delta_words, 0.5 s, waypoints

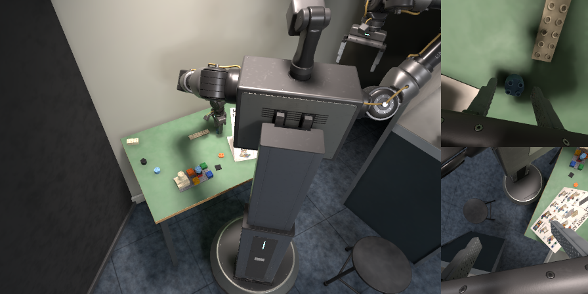R 492 596 914, -10 98 -19, -89 0 45, 110. L 2 1246 1218, 0 100 0, -43 0 90, 54. Base. Camera 2022, 1 76 65, 100 -1 0

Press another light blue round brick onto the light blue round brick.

R right 0 tipaway 0 L down 16 ccw 1 B500500500
